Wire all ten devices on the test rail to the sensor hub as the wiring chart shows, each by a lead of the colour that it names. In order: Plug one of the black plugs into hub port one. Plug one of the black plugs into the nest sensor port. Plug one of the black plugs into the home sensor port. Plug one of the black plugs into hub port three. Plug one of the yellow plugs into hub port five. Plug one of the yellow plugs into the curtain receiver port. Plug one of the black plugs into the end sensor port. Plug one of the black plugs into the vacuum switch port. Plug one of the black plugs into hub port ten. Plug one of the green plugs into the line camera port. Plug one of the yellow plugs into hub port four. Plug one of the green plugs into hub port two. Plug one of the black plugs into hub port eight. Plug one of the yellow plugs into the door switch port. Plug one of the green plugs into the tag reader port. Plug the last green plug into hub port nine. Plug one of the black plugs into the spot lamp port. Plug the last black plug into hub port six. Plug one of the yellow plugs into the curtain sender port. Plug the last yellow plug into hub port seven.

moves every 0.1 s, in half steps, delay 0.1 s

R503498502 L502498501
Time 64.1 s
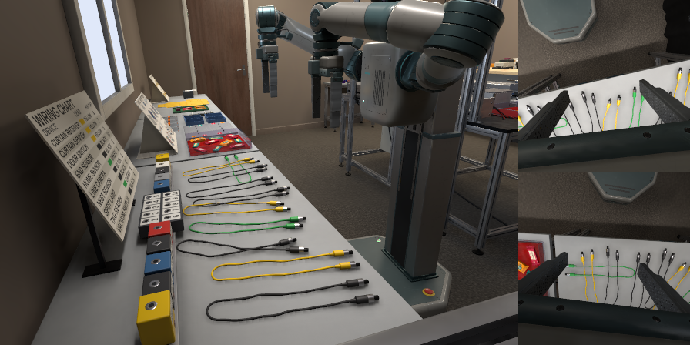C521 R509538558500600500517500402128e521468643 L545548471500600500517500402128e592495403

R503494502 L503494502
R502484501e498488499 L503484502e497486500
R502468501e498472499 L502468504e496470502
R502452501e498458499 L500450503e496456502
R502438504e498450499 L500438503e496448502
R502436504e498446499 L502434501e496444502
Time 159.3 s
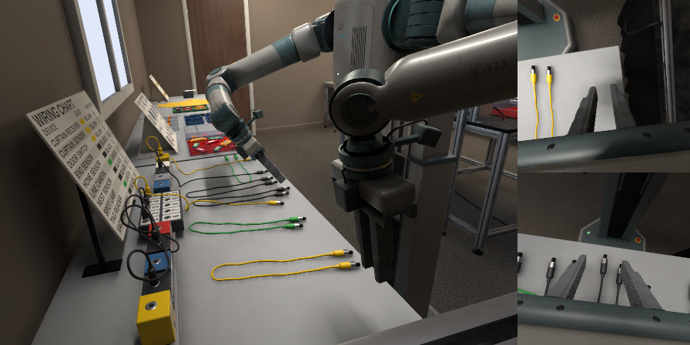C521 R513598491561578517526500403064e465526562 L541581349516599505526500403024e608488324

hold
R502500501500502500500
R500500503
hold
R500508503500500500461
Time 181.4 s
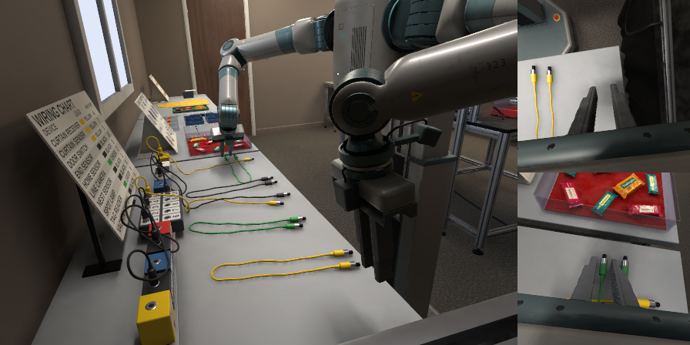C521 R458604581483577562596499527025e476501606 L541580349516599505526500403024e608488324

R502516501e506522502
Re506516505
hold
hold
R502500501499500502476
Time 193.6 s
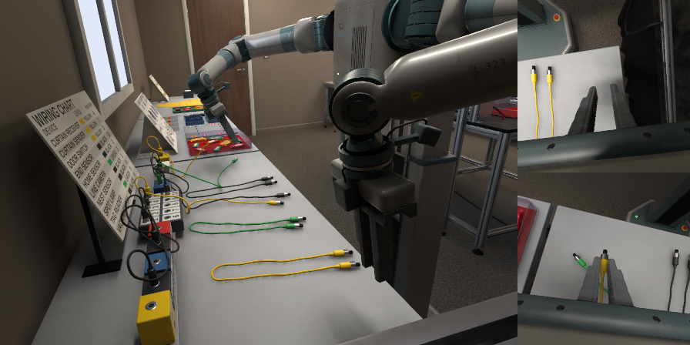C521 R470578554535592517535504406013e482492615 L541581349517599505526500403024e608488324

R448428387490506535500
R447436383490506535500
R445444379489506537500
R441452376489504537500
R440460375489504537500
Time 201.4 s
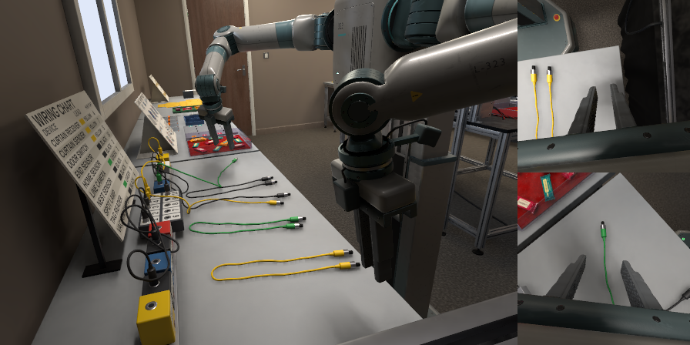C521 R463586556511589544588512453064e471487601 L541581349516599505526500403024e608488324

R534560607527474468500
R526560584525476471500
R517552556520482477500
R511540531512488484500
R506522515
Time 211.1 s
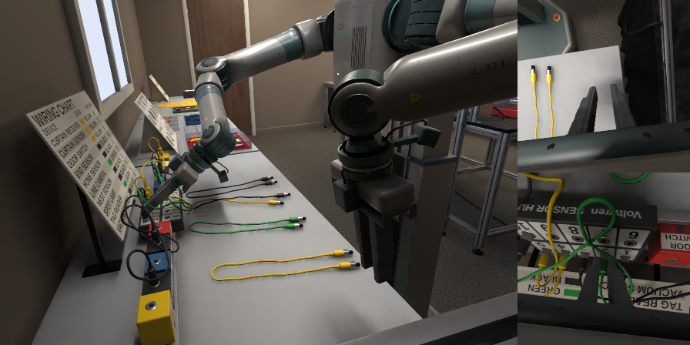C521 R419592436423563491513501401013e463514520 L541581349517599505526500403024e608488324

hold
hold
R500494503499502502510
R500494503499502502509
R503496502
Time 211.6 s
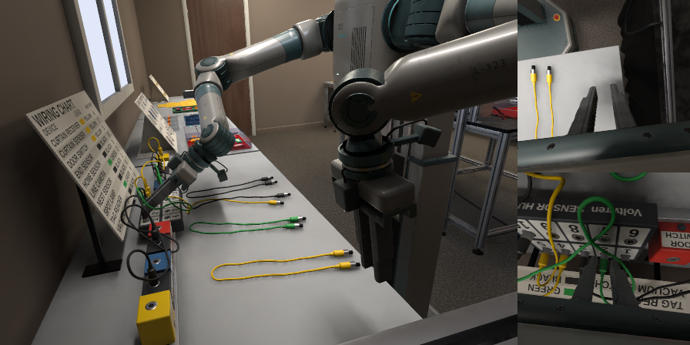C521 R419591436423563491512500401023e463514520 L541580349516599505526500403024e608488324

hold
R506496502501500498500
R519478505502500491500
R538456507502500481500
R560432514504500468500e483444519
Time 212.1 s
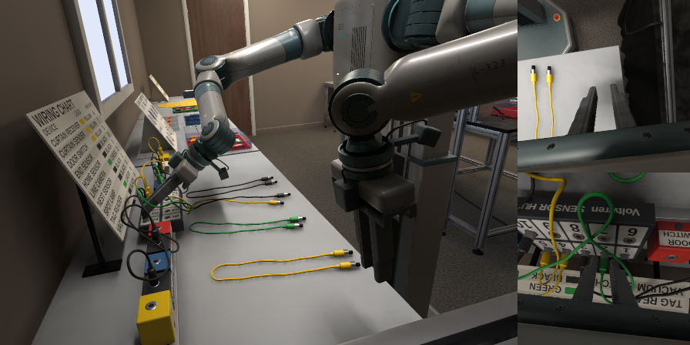C521 R422588436426566492512500401022e462512521 L541581349517599505526500403024e608488324

R581422520505498458540e479428527
R596424529507498452540
R609436536506500449527
R617454545506500449500
R620468550506500449500e491478541
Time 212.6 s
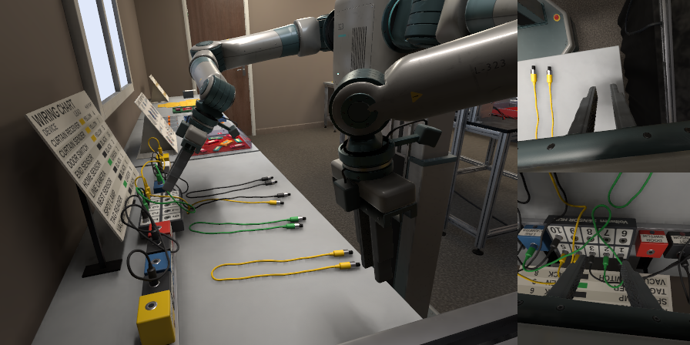C521 R440575442450586494512501401064e458500528 L541581349516599505526500403024e608488324

R624482555506500449500e494492541
R624492558508500448500e495500542
R626502559508500448500
R623510560508500448500
R622518561508500448500
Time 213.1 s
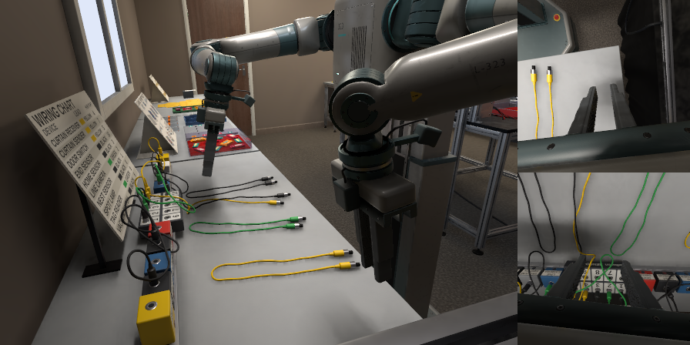C521 R465573453483599498513501401064e457501537 L541581349516599505526500403024e608487324

R621524563508500448500
R619530562506500446500e507548546
R619536562506500446500
R616542562505500448500
R615546561506500449500
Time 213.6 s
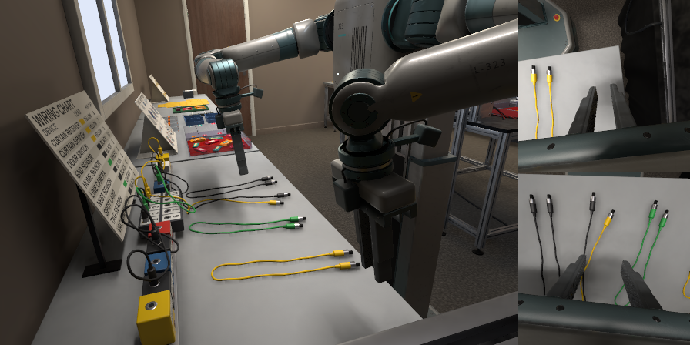C521 R489579466519598503514501401064e459511547 L541581349516599505526500403024e608488324

R610554560506498449500
R604560558506498449500
R592568551506500449500
R578570543506500449500
R555564530505500458500
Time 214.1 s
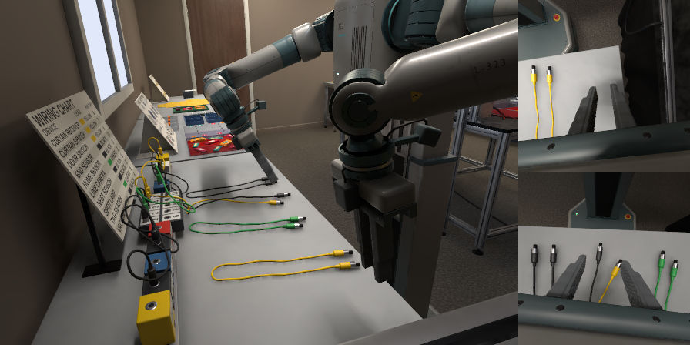C521 R509592477552585508514501401064e465527556 L541580349516599505526500403024e608488324

R534552519503500470500
R515532509501500483500
hold
hold
R500500503500500500500
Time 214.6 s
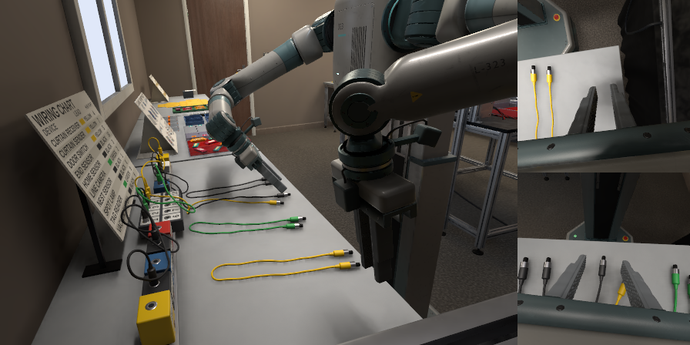C521 R513599479564577509515500401064e468534557 L541581349516599505526500403024e608488324

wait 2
R503518502500500500461
R503534502
R503542502
R502536501
R502526501
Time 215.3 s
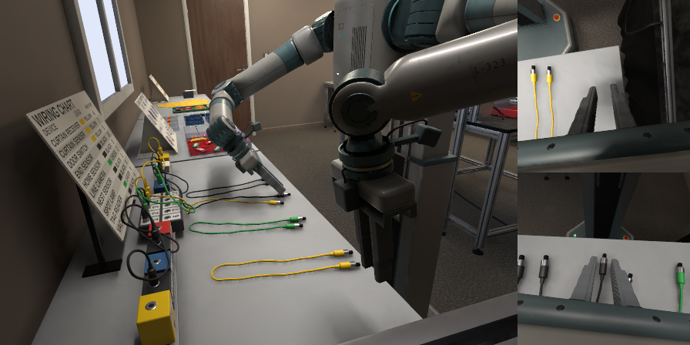C521 R513604479564576509515500401025e470537556 L541581349516599505526500403024e608488324

R502516501
R500508503
hold
hold
R502500504500500500475
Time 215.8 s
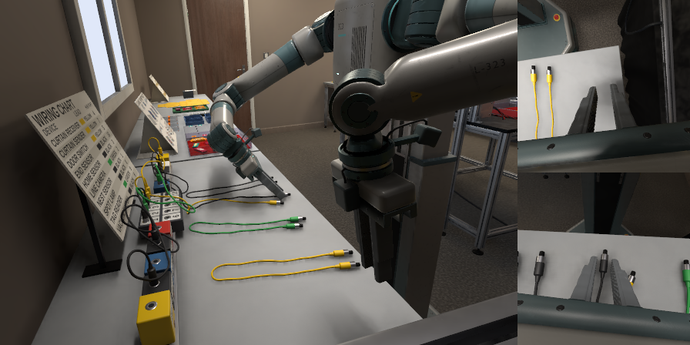C521 R513607479564576509515500401025e470538556 L541581349516599505526500403024e608488324

R503498502
hold
R502498501
hold
hold
hold
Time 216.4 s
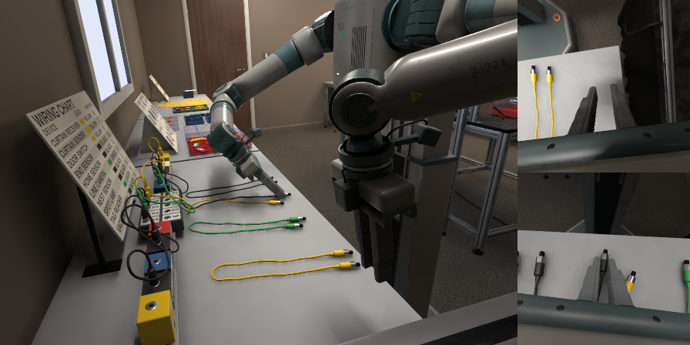C521 R513607479564576510515500401013e470538556 L541581349516599505526500403024e608488324

hold
hold
R502498501
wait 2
R496470499498500509500
R490438497497498518500e474452500
R472406491494498531500
R455392486492496539500
R437390479491496544500
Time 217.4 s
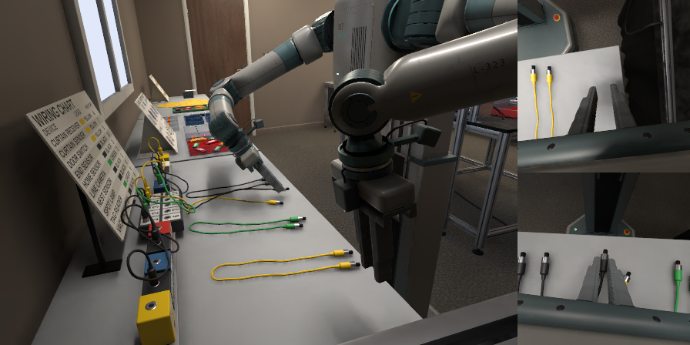C521 R510597478554583508515500401013e465528556 L541581349517599505526500403024e608488324

R426394475492496547500
R415402470492498547500
R407410466490498548500
R399420464492496549500
R394426464491496551500
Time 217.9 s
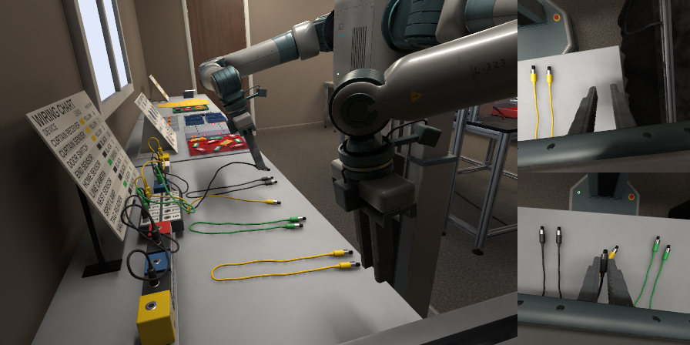C521 R494577472524597503518499402013e459509552 L541581349517599505526500403024e608488324

R388434462491496551500
R384442461489498550500e490436477
R382452459489498550500e493446477
R378462459489498550500e494452478
R378476459491496551500
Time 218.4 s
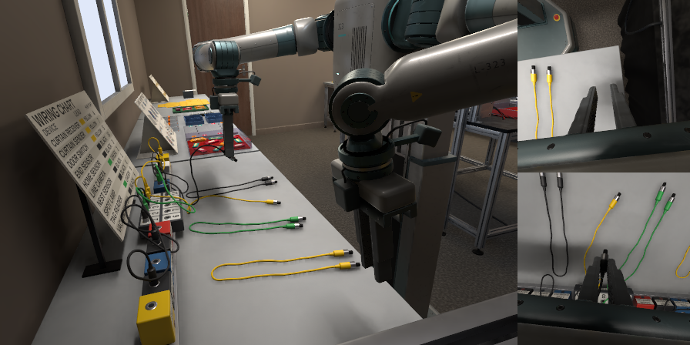C521 R470565463489599496520499402013e457496547 L541581349516599505526500403024e608488324

R375490459491496551500
R376510457491496551500
R379528460491496551500
R389554464489496550500
R403574468489496550500e509562479
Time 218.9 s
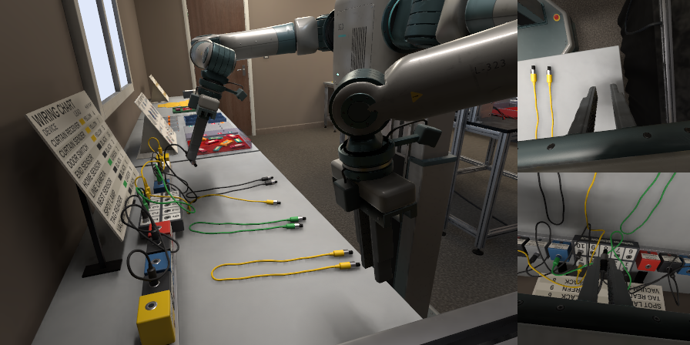C521 R444566453456589490523500403013e457498543 L541581349516599505526500403024e608488324

R426590478488496551500e513578480
R445594486489496550500e516584482
R469582491491496541500e517578485
R484564495494496531500e515564487
R494540498495498519500e510540490
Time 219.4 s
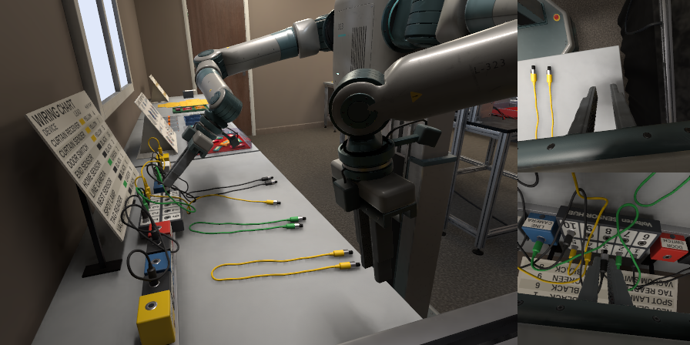C521 R430583449430569483525501403013e459512539 L541581349516599505526500403024e608488324

Re506522495
hold
hold
hold
hold
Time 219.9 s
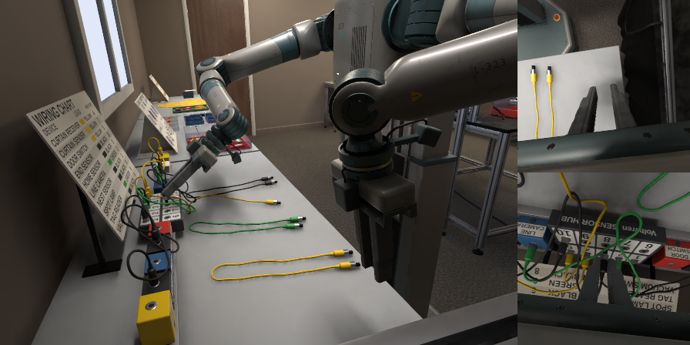C521 R430587448426565481526501403013e460515539 L541581349516599505526500403024e608487324

R504504505
R504508505
R504512505
R502514504
R502518504
R502522504
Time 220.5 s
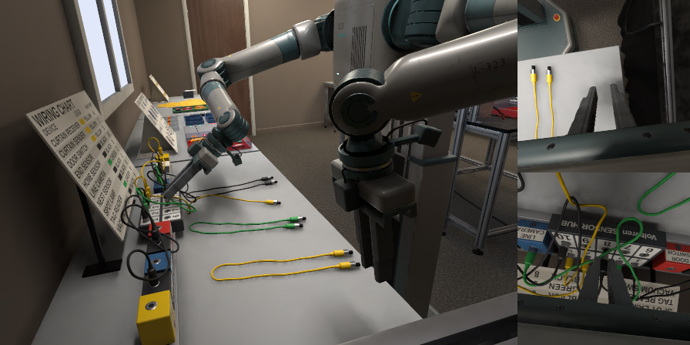C521 R430589449426565481525501403013e461517539 L541581349516599505526500403024e608487324

R502526504
R502530504501500498500
R502528504
R502524504
R502506504
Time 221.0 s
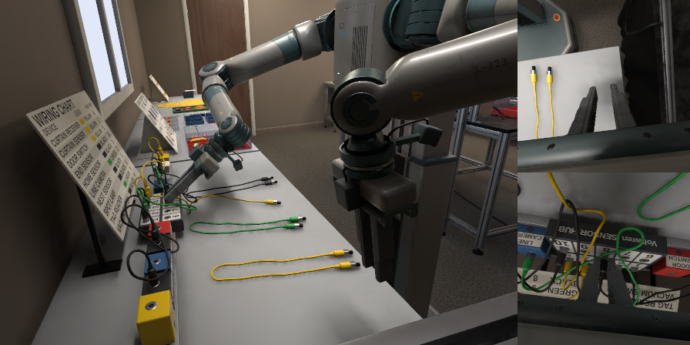C521 R430592449425563481526501403013e462519539 L541580349516599505526500403024e608487324

R502498504e495488496
R502494504
hold
hold
hold
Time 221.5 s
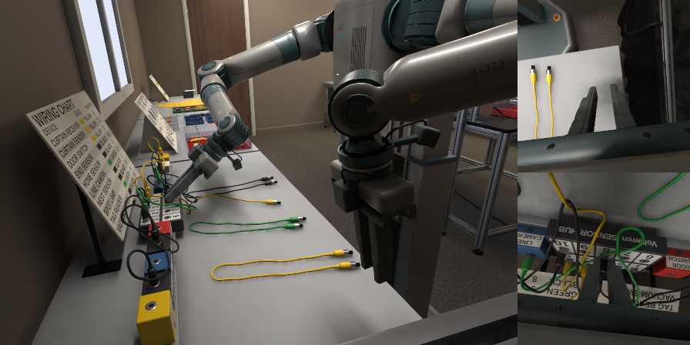C521 R430592449426565481526501403013e461518539 L541581349517599505526500403024e608488324

R503494502500500500510
R503494502500500500508
hold
hold
R509488505501500496500
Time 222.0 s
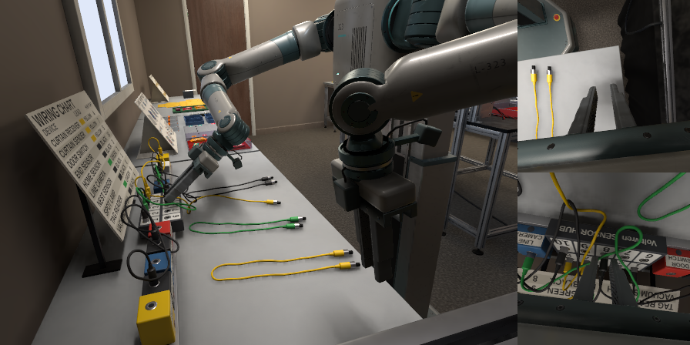C521 R430591449426565481526501403021e461517539 L541580349516599505526500403024e608488324

R527468508504500488500
R543446513504502475500
R555434514504506465500
R562432518502510458540e487444510
R569436518500512454540e489448511
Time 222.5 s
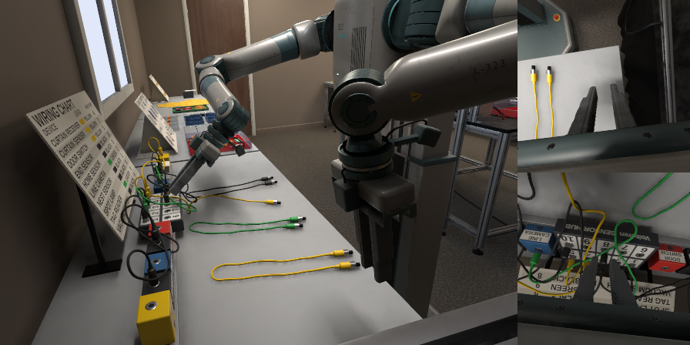C521 R437583450436575484524500403022e459510541 L541581349516599505526500403024e608488324

R577444519498514453528e492460514
R584454522498514453500e495472514
R588466523500514454500e496482515
R592478525500512454500
R593488524501512453500
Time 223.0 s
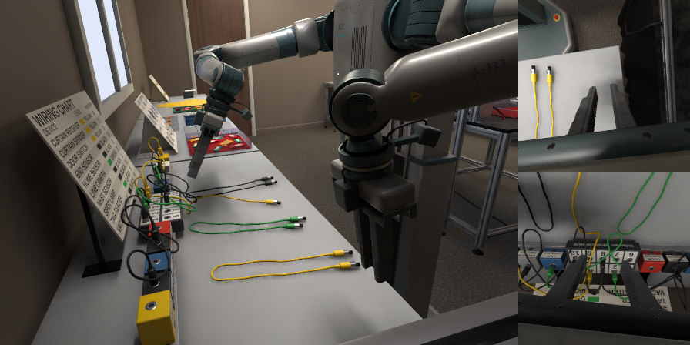C521 R453573454461591488514493401064e458504545 L541581349517599505526500403024e608488324

R594498525500514452500
R594504525500514452500
R594512525498514453500
R593520524498512453500e508534522
R591526523498512453500
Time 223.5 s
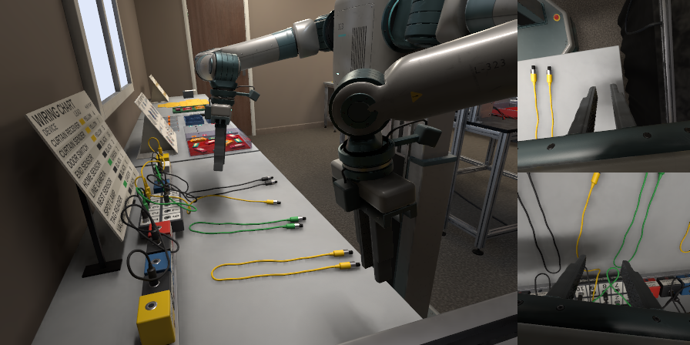C521 R471574459492599491502491400064e459509549 L541581349516599505526500403024e608488324

R587530522500512454500
R587536522500514454500
R584542522500514454500
R583548521498514453500
R575552520498512453500
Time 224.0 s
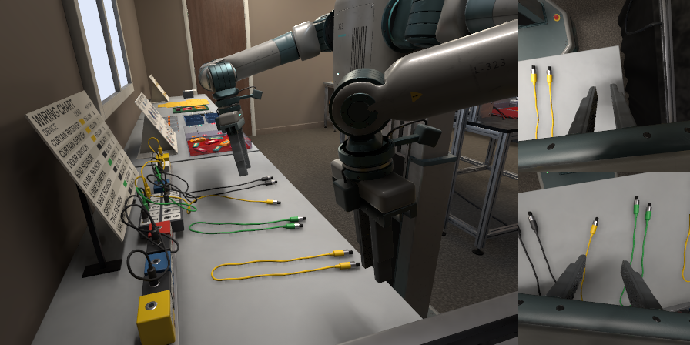C521 R489581464523597490490492401064e462520555 L541581349516599505526500403024e608488324

R572558518498512453500
R563564516498512453500
R552566515500514454500
R537560511499512459500
R524548508499510469500
